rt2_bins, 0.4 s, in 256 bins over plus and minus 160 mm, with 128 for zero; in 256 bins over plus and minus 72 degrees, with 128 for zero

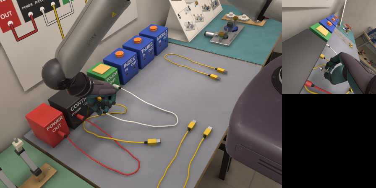R 555 124 854, -1 2 -100, 7 -100 -2, 6, tips 15 34 124, 24 56 125, 7 54 125, -10 43 56, -22 42 51. Base. Camera 43 451 1394, 55 -54 -64, -75 -66 -8

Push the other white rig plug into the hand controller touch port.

0 129 128 126 128 128 128 255 128 128 128 128 128 128 128 128 128 128 128 128 128 128 128 128 128 128
